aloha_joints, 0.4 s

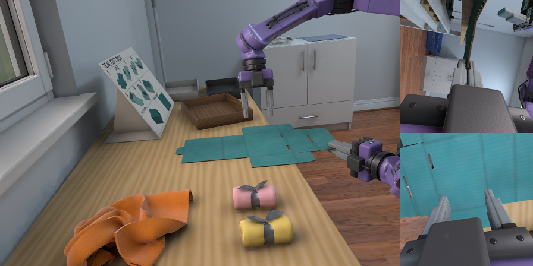R joints 104 19 63 74 -34 -77 -43, 562 -37 865, -8 24 -97, 95 32 0, 60. L joints 48 45 62 121 -95 69 10, 351 -2 782, 73 -68 0, 0 0 100, 6. Torso joints 687. Base. Camera 364 884 1172, 36 -86 -35, -93 -35 -11
[0.843, 0.787, 1.090, 2.114, -1.666, 1.207, 0.166, 0.06, 1.814, 0.325, 1.096, 1.295, -0.601, -1.350, -0.748, 0.64, 0.687, 0.000, 0.000, 0.000]

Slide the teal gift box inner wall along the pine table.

[0.839, 0.787, 1.087, 2.117, -1.673, 1.211, 0.161, 0.00, 1.814, 0.325, 1.096, 1.295, -0.601, -1.350, -0.748, 0.64, 0.687, 0.000, 0.000, 0.000]
